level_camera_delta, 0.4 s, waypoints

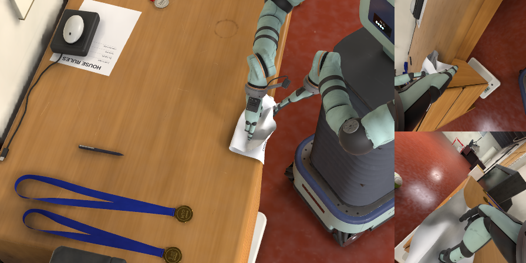R 76 1487 854, 1 100 0, -36 1 -93, 49, tips 15 -5 103, 13 77 106, 5 37 63. L 231 1515 908, 23 90 -37, 95 -29 -11, 25, tips 47 -87 63, 23 -120 82, 4 -129 85. Camera 2253, -5 87 49, 100 6 0

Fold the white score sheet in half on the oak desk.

R500501500500500500499t502500500i500499500m500501499 L503500500499500500501t500500500i500499499m499499500
